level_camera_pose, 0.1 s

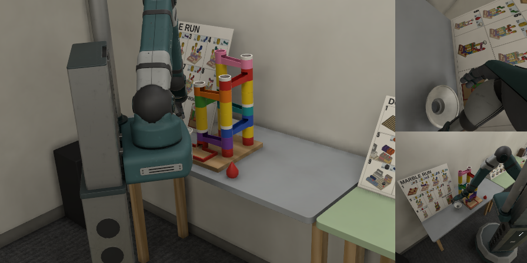R -107 770 1871, 17 98 3, -14 0 99, 94, tips 15 -8 124, 21 101 125, 4 101 125. Base. Camera 855, -2 40 92, 100 6 0
R473692718517598503486500599094t500500500i500500500m500500500 B500500500

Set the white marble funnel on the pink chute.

R473697718517598503486500599093
